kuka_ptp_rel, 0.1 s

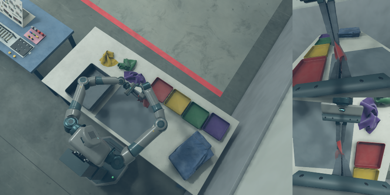R joints 100 18 -94 80 99 -91 -25, 675 -61 1016, 0 0 -100, 100 -6 0, 3. L joints 71 34 -80 87 129 -43 -64, 664 -27 947, 0 -91 -42, -100 -1 0, 5. Torso joints 682. Base. Camera 52 -410 2976, 30 16 -94, 59 -81 5

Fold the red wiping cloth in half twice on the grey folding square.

R: GRIP(3.7)
L: PTP_REL {A1 -0.54, A2 0.03, A3 0.12, A4 -0.06, A5 -0.13, A6 0.06, A7 -0.40}
L: GRIP(7.5)
